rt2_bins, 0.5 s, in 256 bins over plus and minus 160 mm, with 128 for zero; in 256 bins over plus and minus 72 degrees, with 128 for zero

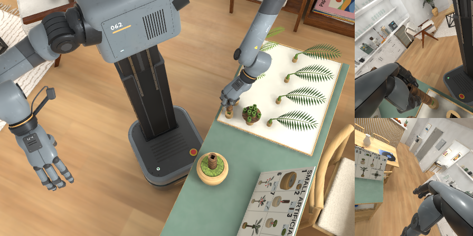R 424 -361 556, 0 0 -100, 100 0 0, 96, tips 17 -13 122, 29 106 123, 6 107 125, -18 107 121. L 279 256 150, 0 0 -100, -17 99 0, 19, tips 17 -29 123, 25 -64 124, 6 -64 124, -13 -42 57. Base. Camera 867 -143 1417, -43 12 -89, 42 90 -8

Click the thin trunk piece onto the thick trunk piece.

0 128 128 128 128 128 128 0 128 128 128 128 128 128 128 128 128 128 128 128 129 127 138 128 127 128 244 128 128 128 128 128 128 128 128 128 128 128 128 128 128 128
